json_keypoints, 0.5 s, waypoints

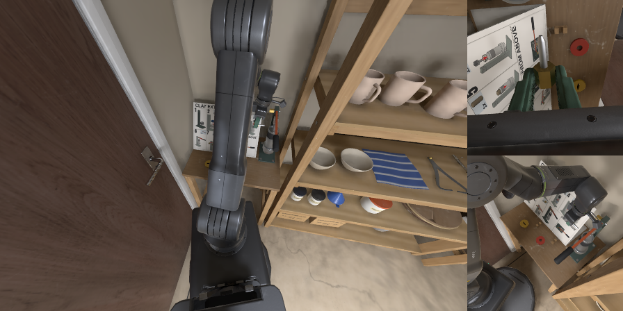R 518 -213 274, 4 13 -99, -96 30 0, 23. Camera -93 -12 794, 62 -9 -78, -14 -99 0
{"arm": {"points": [512.8, -228.7, 392.7, 538.1, -219.2, 273.8, 497.2, -206.5, 273.8]}}

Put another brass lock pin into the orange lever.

{"arm": {"points": [522.2, -264.9, 418.9, 537.1, -251.9, 300.1, 517.6, -245.5, 300.1]}}
